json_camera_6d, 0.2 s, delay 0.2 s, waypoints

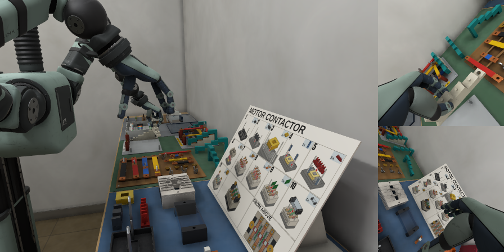R -92 -31 535, 3 97 23, 89 -14 44, 81, tips 13 -10 103, 18 89 104, 3 90 105, -11 90 102. L -161 -6 1216, 4 98 21, -96 9 -27, 13, tips 13 -26 104, 20 -51 105, 5 -51 105, -9 -36 47. Base. Camera 394, -4 -97 -23
{"right": {"position": [-0.092, -0.031, 0.535], "rotation": [-0.464, -0.193, 0.865, 0.885, -0.136, 0.444], "gripper": 0.081, "thumb": [0.013, -0.010, 0.103], "index": [0.018, 0.089, 0.104], "middle": [0.003, 0.090, 0.105], "ring": [-0.011, 0.090, 0.102]}, "left": {"position": [-0.161, -0.006, 1.216], "rotation": [0.281, 0.196, -0.940, -0.959, 0.094, -0.267], "gripper": 0.013, "thumb": [0.013, -0.026, 0.104], "index": [0.020, -0.051, 0.105], "middle": [0.005, -0.051, 0.105], "ring": [-0.009, -0.036, 0.047]}, "base": [0.000, 0.000, 0.000]}

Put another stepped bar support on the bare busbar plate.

{"right": {"position": [-0.092, -0.031, 0.535], "rotation": [-0.457, -0.192, 0.869, 0.889, -0.135, 0.438], "gripper": 0.081, "thumb": [0.013, -0.010, 0.103], "index": [0.018, 0.089, 0.104], "middle": [0.003, 0.090, 0.105], "ring": [-0.011, 0.090, 0.102]}, "left": {"position": [-0.184, 0.008, 1.213], "rotation": [-0.331, 0.225, -0.916, -0.943, -0.046, 0.330], "gripper": 0.000, "thumb": [0.015, -0.043, 0.097], "index": [0.019, -0.043, 0.103], "middle": [0.004, -0.043, 0.102], "ring": [-0.008, -0.034, 0.048]}, "base": [0.000, 0.000, 0.000]}
